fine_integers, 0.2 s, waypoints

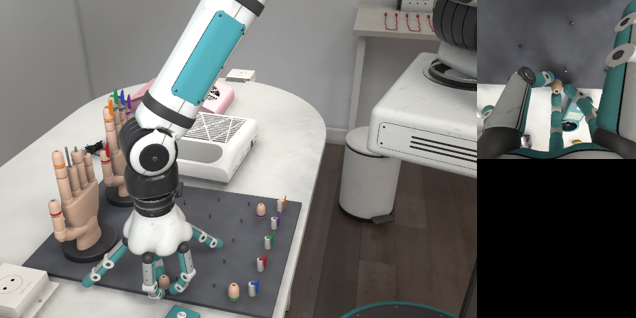R 398 460 28, -1 0 -100, -82 57 0, 25, tips 0 -20 147, 111 -36 131, 12 16 147, -13 17 147, -113 -37 129. Camera -13 907 598, 44 -74 -50, -86 -51 -1
39833,46009,2777,14535,-27800,-50,2455,0,-1977,14653,11095,-3611,13096,1162,1622,14666,-1266,1688,14670,-11301,-3680,12900

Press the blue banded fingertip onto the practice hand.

39831,46027,2812,14541,-27810,-60,17,0,-1174,14664,11207,-3698,12985,714,970,14685,-765,1081,14686,-11305,-3675,12915
